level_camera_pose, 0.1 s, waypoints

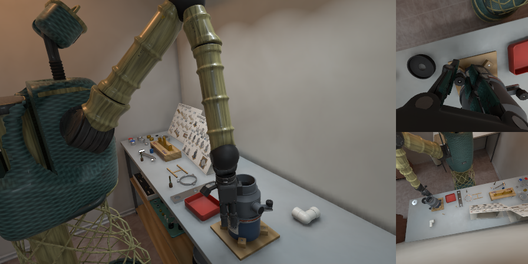R 65 522 632, 3 100 3, 1 -3 100, 24. Base. Camera 667, -2 32 95, 100 7 0
R516630408503600503501497600024 B500500500

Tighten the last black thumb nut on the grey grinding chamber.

R516630408502600503500497600038
